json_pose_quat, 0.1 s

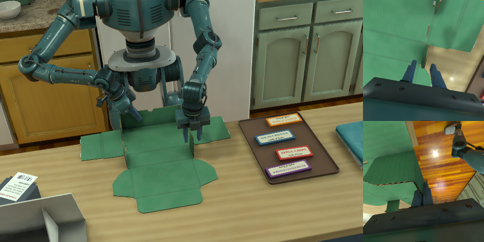R 392 -62 910, 4 50 -86, -100 -1 -6, 2. L 600 107 939, -14 -1 -99, -1 100 -1, 35. Base. Camera 1850 -114 1938, -80 12 -59, 18 98 -4
{"right": {"position": [0.392, -0.062, 0.910], "rotation": [0.202, -0.692, 0.673, 0.166], "gripper": 0.002}, "left": {"position": [0.600, 0.107, 0.939], "rotation": [0.070, 0.006, -0.997, 0.004], "gripper": 0.035}, "base": [0.000, 0.000, 0.000]}

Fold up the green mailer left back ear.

{"right": {"rotation": [0.201, -0.692, 0.673, 0.166], "gripper": 0.000}, "left": {"position": [0.598, 0.108, 0.916], "rotation": [0.070, 0.006, -0.998, -0.001]}}
